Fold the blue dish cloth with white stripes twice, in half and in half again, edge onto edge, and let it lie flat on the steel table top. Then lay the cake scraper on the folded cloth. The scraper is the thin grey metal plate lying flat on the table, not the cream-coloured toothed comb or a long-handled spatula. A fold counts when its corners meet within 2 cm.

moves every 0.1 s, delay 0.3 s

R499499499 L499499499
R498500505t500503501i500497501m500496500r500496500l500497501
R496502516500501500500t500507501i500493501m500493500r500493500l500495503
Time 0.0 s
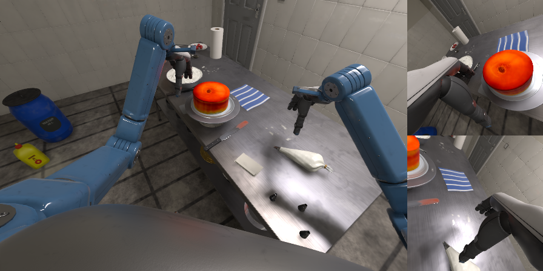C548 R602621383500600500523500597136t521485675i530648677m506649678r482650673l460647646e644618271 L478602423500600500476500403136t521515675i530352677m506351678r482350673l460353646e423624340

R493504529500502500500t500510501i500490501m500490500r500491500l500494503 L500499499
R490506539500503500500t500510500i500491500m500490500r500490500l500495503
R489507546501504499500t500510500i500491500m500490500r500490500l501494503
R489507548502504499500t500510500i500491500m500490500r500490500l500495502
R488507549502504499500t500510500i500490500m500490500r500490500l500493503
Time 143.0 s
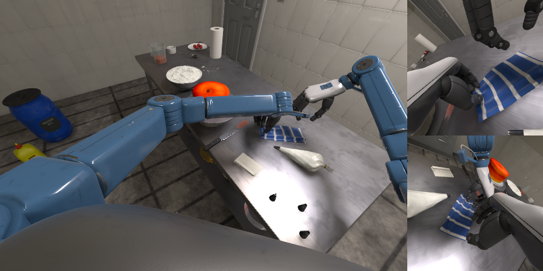C548 R629636401501600500402501521044t521534676i530599677m506599677r483600673l461603655e640595294 L587657404500600500479500402026t521457677i530409678m506410678r482411673l461410655e467590355

L500473513i500502500
L500478518
L500484518e510488501
L500490511
hold
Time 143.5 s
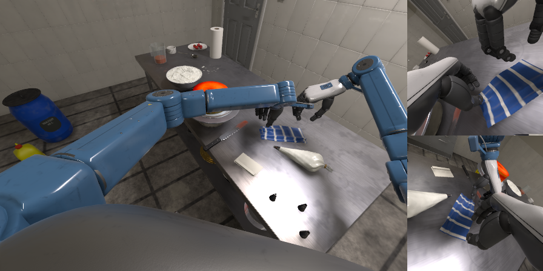C548 R629636401501600500402501521044t521534676i530599677m506599677r483600673l461603655e640595294 L587647408500600500479500402027t521458677i530410678m506410678r482409673l461406655e467586357

hold
hold
R508496496500504500500t500502500m500499500r500498500l500498500 L503499498500499500500
R520493493500509500500t500505500i500497500m500496500r500495500l500495500 L509500497500498500500
R533490489501514501500 L514500495500498500500
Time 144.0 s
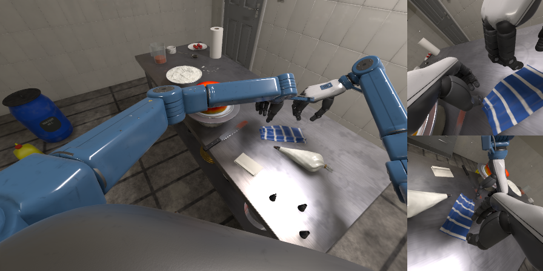C548 R629636401501600500402501521044t521534676i530599677m506599677r483600673l461603655e640595294 L588644412500600500479500402026t521457677i529410678m506410678r482409673l461406655e469582357

R539489487501517501500t500504500m500496500r500495500l500496500 L516499493501498500500
R539489487501519500500i500497500m500496500 L516499494501497500500e523492494
R533490488500519500500 L516499494501497500500e525485495
R526492490500519500500t500501500i500497500l500499500 L515498495501497500500e525488493
R520493492501519500500i500501500m499500500 L516499494500497499500e524497490
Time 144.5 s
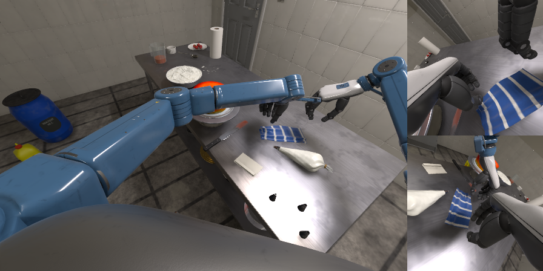C548 R644632397500600500409500542034t522540676i530596677m506594677r483594673l461597655e646595287 L594644410500600500482500402026t521457677i529410678m506410678r482409673l461406655e475582355

R516495492501519500500t500509498i499498500m500498500 L516501494500497499500e527500489
R514496493500519500500t500501500i500499500m500500501 L514503495
R511496494500519499500t500502500i500499500m500499500 L513504495501498500500
R509497495501519499500t500496501i500500501m500501500 L510507496
R508497495501519499500 L508509496
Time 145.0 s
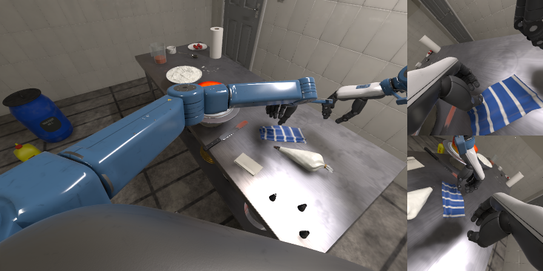C548 R656629393499600500429499571026t522545675i530593677m506591678r483593673l461596655e654598274 L603645407500600500488500401026t521457677i529410678m506410678r482409673l461406655e485578352

R507498494501518500500 L505510498501499499500
R506497495501518500500 L503511498
R506497495500519500500 L501511498
R506497495500518500500 L501511498500500500500
R506497495501517500500 L501510499
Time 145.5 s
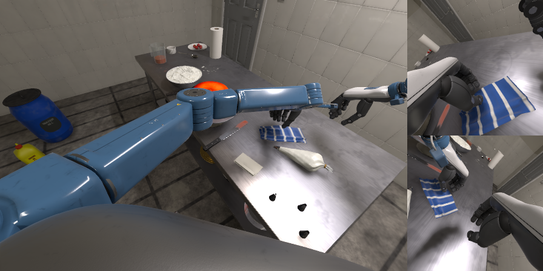C548 R662628391499600500458500591030t522542676i530593678m506592678r483593673l461596655e658601263 L608650406500600500490500400026t521457677i529410678m506410678r482409673l461406655e493579348

R504498496501514499500e503500493 L501509499
R502498497500510499500 L500507498
R500498498 L499504499
R499499499 L498501499
hold
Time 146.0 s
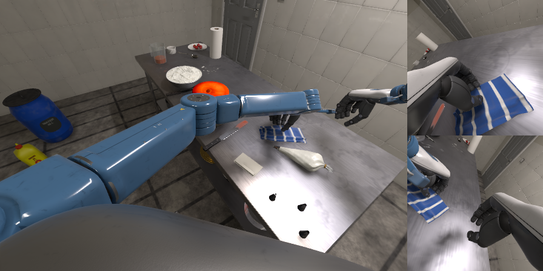C548 R665628389500600501487499599030t522541676i530593678m506592678r483593673l461596655e661602256 L609656406500600500490500401026t521457677i529410678m506410678r482409673l461406655e495583346

hold
hold
hold
L498498499
hold
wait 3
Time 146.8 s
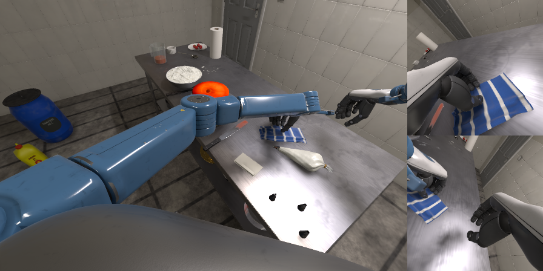C548 R665628389500600500489500599030t522541676i530593678m506592678r483593673l461596655e661602255 L609657406500600500490500400026t521457677i529410678m506410678r482409673l461406655e495584346

L499500499
L499502499
L498503499
L498504499
L498503500
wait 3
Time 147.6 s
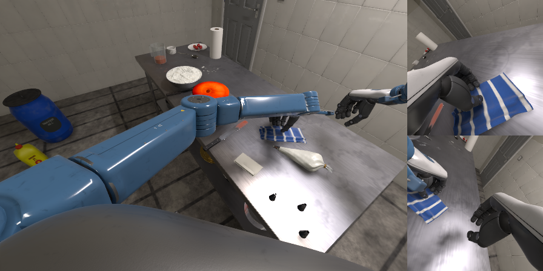C548 R665628389500600500489500599030t522541676i530593678m506592678r483593673l461596655e661602256 L609658406500600500490500400026t521457677i529410678m506410678r482409673l461406655e495584346

Lt500498500m500502500r500502500l500503500
L498502499t500495500i500504500m500505500r500506500l500506500
Lm500505500l500506500
Lt500495500i500504500m500505500r500506500l500506500
Lt500496500i500504500m500505500r500506500l500506500
Lt500496500i500504500m500505500r500506500l500506500
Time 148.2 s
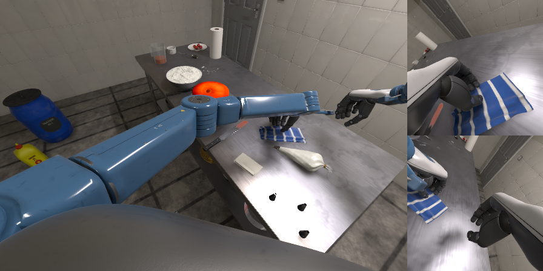C548 R665628389500600500489500599030t522541676i530593678m506592678r483593673l461596655e661602256 L609658406500600500490500400023t521456677i529411678m506412678r482412673l461409655e496584346

Lt500496500i500504500m500505500r500506500l500506500
L498503499t500496500i500504500m500505500r500506500l500506500
Lt500496500i500504500m500505500r500506500l501506500
Lt501496500i500504500m500505500r500506500l501506499
L498502500t501496500i500504500m500505500
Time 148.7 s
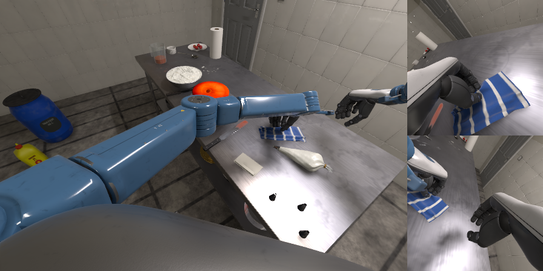C548 R665628389500600500489500599030t522541676i530593678m506592678r483593673l461596655e661602256 L609658406500600500490500400008t521449677i529418678m506421678r482422673l460420656e495584346

Lt500495500i500504500m500505500
Lt500495500i500505500
L498503499t500499500i500505500
Li500506499
L498503498t501490497i500505498m500504498
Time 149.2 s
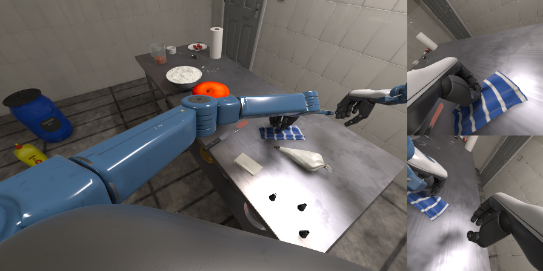C548 R666628389500600500489500599030t522541676i530593678m506592678r483593673l461596655e661602256 L609657406500600500490500400000t521444677i529424678m506428678r482429673l461427655e496584346

Lt502483495i499508497m500505498
Lt502478493i499510496m501506497
L498502499
hold
hold
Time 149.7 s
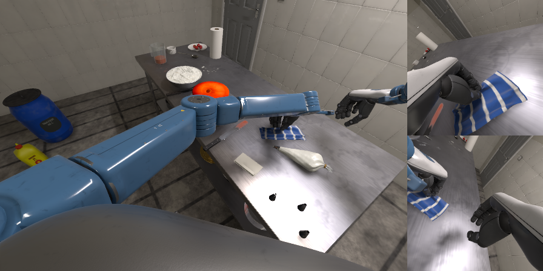C548 R666628389500600500489500599030t522541676i530593678m506592678r483593673l461596655e661602256 L609657406500600500490500400000t521443677i530425679m506429679r482430673l461427655e495584346

L498494500
L498488501
L498483502
L498481501
L499481501
L499483501
L499489500
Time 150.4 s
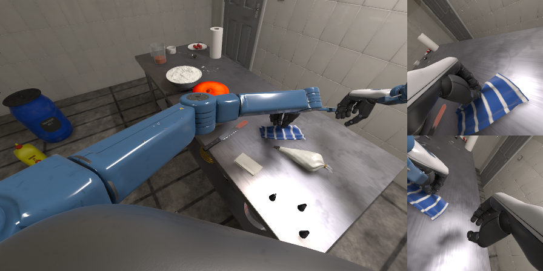C548 R665628389500600500489500599030t522541676i530593678m506592678r483593673l461596655e661602255 L609653407500600500490500400000t521443677i530425679m506429679r482430673l461427655e495582346

hold
hold
hold
L497493505
L497487512
L496483517
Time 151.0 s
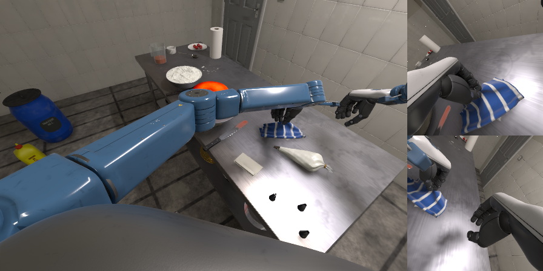C548 R665628389500600500489500599030t522541676i530593678m506592678r483593673l461596655e661602255 L609648408500600500490500400000t521443677i530425679m506429679r482430673l461427655e494579347

L497482517
L497479518
L497479517e510485496
L497482515
L497484511
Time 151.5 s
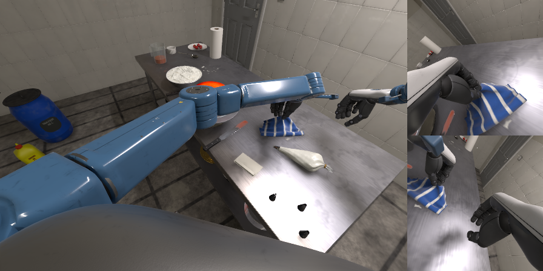C548 R665628389500600500489500599030t522541676i530593678m506592678r483593673l461596655e661602255 L608642414500600500490500400000t521443677i530425679m506429679r482430673l461427655e496576347

L498491505
hold
L499498499
hold
hold
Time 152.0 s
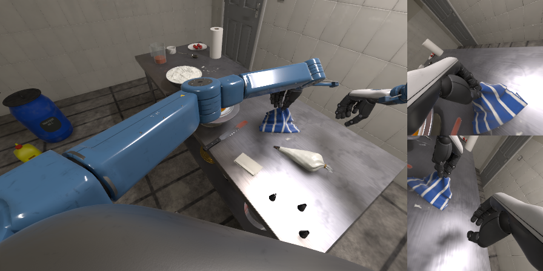C548 R665628389500600500489500599030t522541676i530593678m506592678r483593673l461596655e661602255 L608634421500600500490500400000t521443677i530425679m506429679r482430673l461427655e498570347

hold
hold
hold
hold
hold
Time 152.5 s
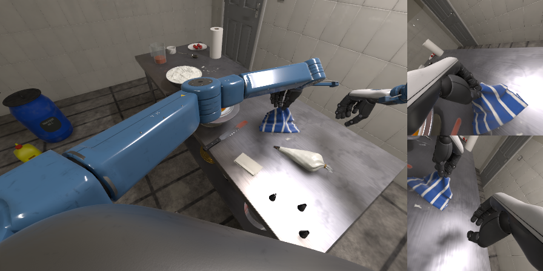C548 R665628389500600500489500599030t522541676i530593678m506592678r483593673l461596655e661602255 L608634421500600500490500400000t521443677i530425679m506429679r482430673l461427655e498570347

hold
hold
hold
hold
hold
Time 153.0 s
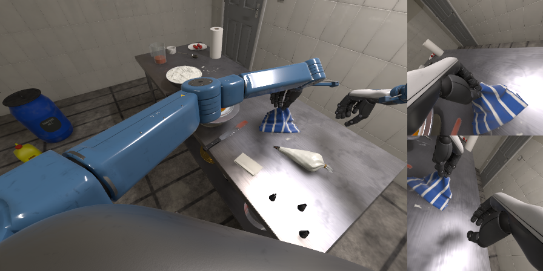C548 R665628389500600500489500599030t522541676i530593678m506592678r483593673l461596655e661602255 L608634421500600500490500400000t521443677i530425679m506429679r482430673l461427655e498570347

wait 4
L498489501504500499500
L498479503507500499500
L498471505510500499500
L498469506511500499500
L498468508511500499500
L499469509511500499500e503486501
L500471512511500499500
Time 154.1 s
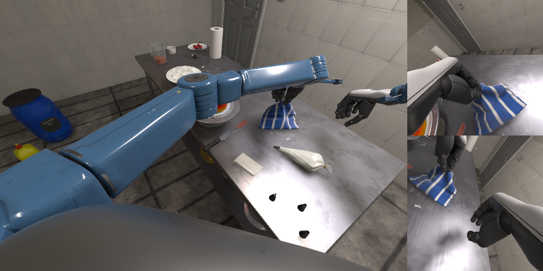C548 R665628389500600500489500599030t522541676i530593678m506592678r483593673l461596655e661602255 L608626424502599511490512401000t521443677i530425679m506429679r482430673l461427655e495568349

L499474515511500499500
L499476517510500499500
L500479518510500499500
L500481516509500499500
L500485512508500499500
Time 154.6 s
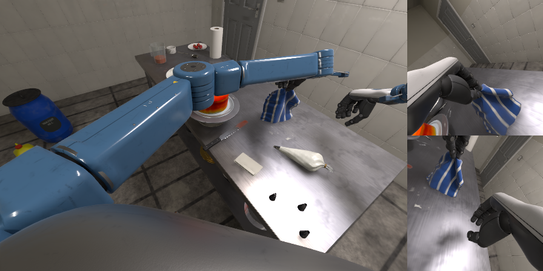C548 R665627389500600500489500599030t522541676i530593678m506592678r483593673l461596655e661601255 L608610432503595531490531405000t521443677i530425679m506429679r482430673l461427655e493561351

L499491506
L499496501502500499500
hold
hold
hold
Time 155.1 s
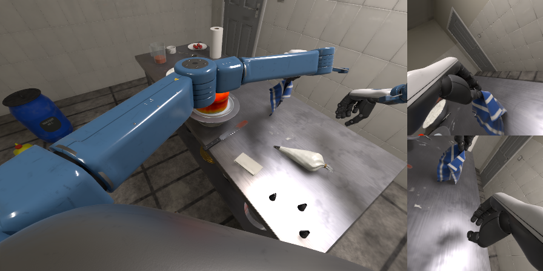C548 R665627389500600500489500599030t522541676i530593678m506592678r483593673l461596655e661601255 L609603439504591542491542410000t521443677i530425679m506429679r482430673l461427655e494558351

hold
hold
hold
hold
hold
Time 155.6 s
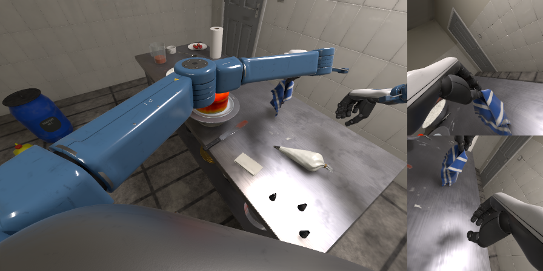C548 R665627389500600500489500599030t522541676i530593678m506592678r483593673l461596655e661601255 L609603439505590542491543410000t521443677i530425679m506429679r482430673l461427655e494558351

hold
hold
hold
hold
hold
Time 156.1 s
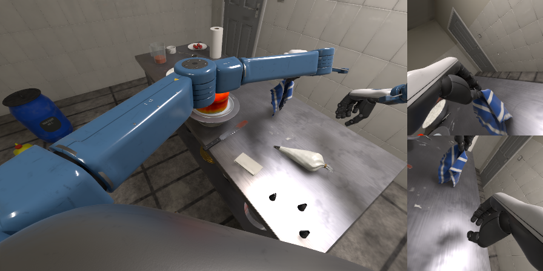C548 R665627389500600500489500599030t522541676i530593678m506592678r483593673l461596655e661601255 L609603439505590542491543410000t521443677i530425679m506429679r482430673l461427655e494559351

hold
hold
hold
hold
hold
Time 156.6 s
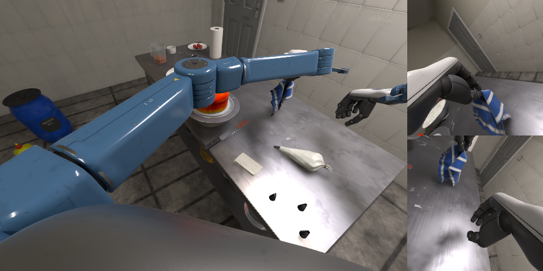C548 R665627389500600500489500599030t522541676i530593678m506592678r483593673l461596655e661601255 L609603439505590542491543410000t521443677i530425679m506429679r482430673l461427655e494559351

hold
hold
hold
hold
hold
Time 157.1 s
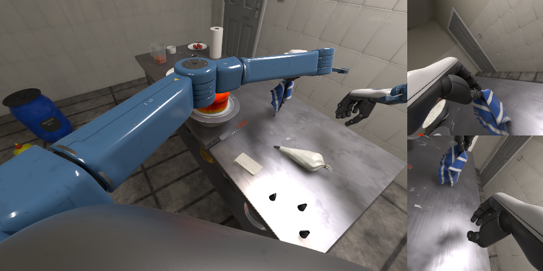C548 R665627389500600500489500599030t522541676i530593678m506592678r483593673l461596655e661601255 L609603439505590542491543410000t521443677i530425679m506429679r482430673l461427655e494559351

hold
hold
hold
hold
hold
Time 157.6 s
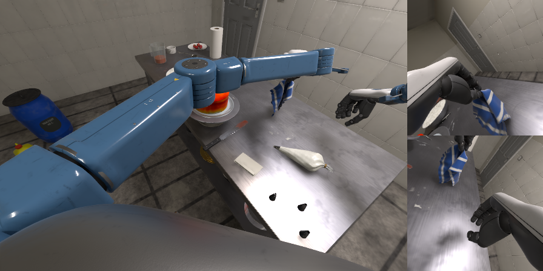C548 R665627389500600500489500599030t522541676i530593678m506592678r483593673l461596655e661601255 L609603439505590542491543410000t521443677i530425679m506429679r482430673l461427655e494559351

hold
hold
hold
hold
hold
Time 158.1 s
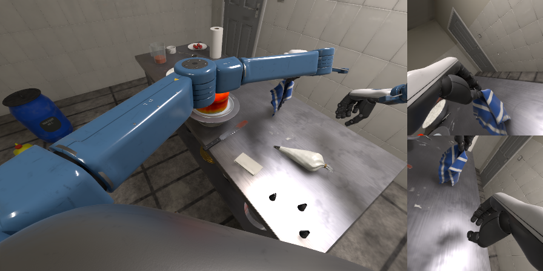C548 R665627389500600500489500599030t522541676i530593678m506592678r483593673l461596655e661601255 L609603439505590542491543410000t521443677i530425679m506429679r482430673l461427655e494559351

hold
hold
hold
hold
hold
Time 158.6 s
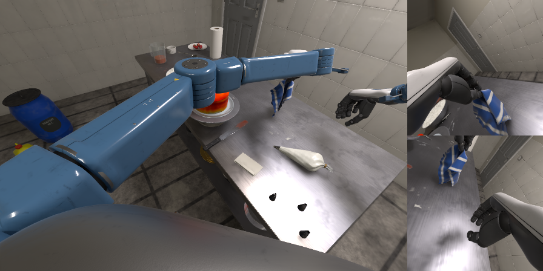C548 R665627389500600500489500599030t522541676i530593678m506592678r483593673l461596655e661601255 L609603439505590542491543410000t521443677i530425679m506429679r482430673l461427655e494559351

hold
hold
hold
hold
hold
hold
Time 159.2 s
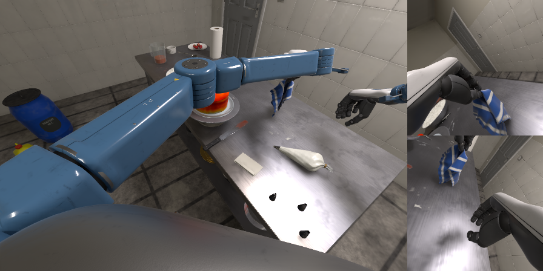C548 R665627389500600500489500599030t522541676i530593678m506592678r483593673l461596655e661601255 L609603439505590542491543410000t521443677i530425679m506429679r482430673l461427655e494559351

hold
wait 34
L497496488499500500500
L496494476497500500500e497498501
L496492465495500500500e495496502
L496491460494500501500e497496501
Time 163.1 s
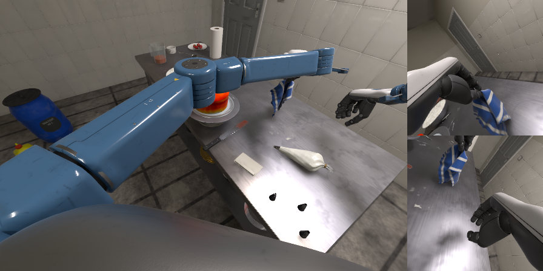C548 R665627389500600500489500599030t522541676i530593678m506592678r483593673l461596655e661601255 L609603439505590542491543410000t521443677i530425679m506429679r482430673l461427655e494559351

L496493457493500501500e500498501
L496493459493500502500e500496500
L496496460493500502500
L497495461493500502500
L496498462493500501500e503497499
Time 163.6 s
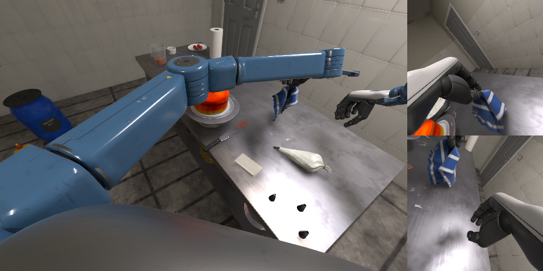C548 R665629389500600500489500599030t522541676i530593678m506592678r483593673l461596655e661602255 L608601422505593536491536407000t521443677i530425679m506429679r482430673l461427655e488558354

Re498500504 L496499464494500501500e503487499
L495503466494500502500e504489499
L496506471494500502500e504497498
L497516485
L499520502
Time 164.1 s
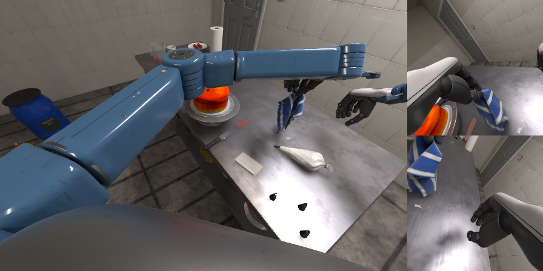C548 R665627389500600500489500599030t522541676i530593678m506592678r483593673l461596655e661601255 L606600402504596526491527404000t521443677i530425679m506429679r482430673l461427655e486554355

L499522514500500500500
L498521519501500499500
L497520522503500499500
L498518524504500499500
L498519525504500499500
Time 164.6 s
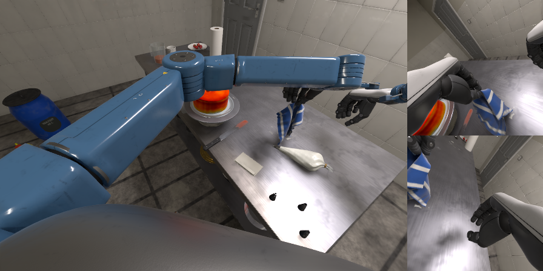C548 R665627389500600500489500599030t522541676i530593678m506592678r483593673l461596655e661601256 L606608397502598522490522403000t521443677i530425679m506429679r482430673l461427655e486556355

L498520525505500499500
L498521524506500499500
L498520522506500499500
L498517520505500498500
L498514517504500498500
